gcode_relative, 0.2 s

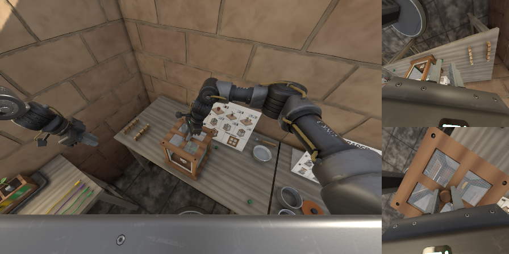R 507 20 266, -9 33 -94, 96 27 0, 27. L 435 445 329, 13 -29 -95, 91 42 0, 20. Base. Head 0 52. Camera 126 1 830, 62 0 -79, 0 -100 0

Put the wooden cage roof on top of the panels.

T1 G91 G1 X1.0 Y-0.1 Z-5.1 A0.0 B0.0 C0.0 S12.9
